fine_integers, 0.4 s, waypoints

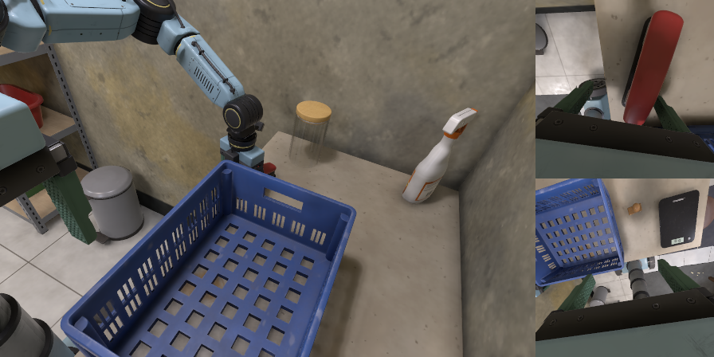R 421 24 370, 0 0 -100, 0 -100 0, 110. L 323 535 28, 0 0 -100, 96 -26 0, 105. Camera 610 4 573, -28 70 -66, 90 44 9
42081,2378,37046,-31415,0,-1,11000,32284,53541,2812,-24941,-19041,-39,10497

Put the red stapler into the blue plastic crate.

42092,2387,37040,-31415,0,1,11000,34548,56015,2766,-25382,-18568,-78,10497
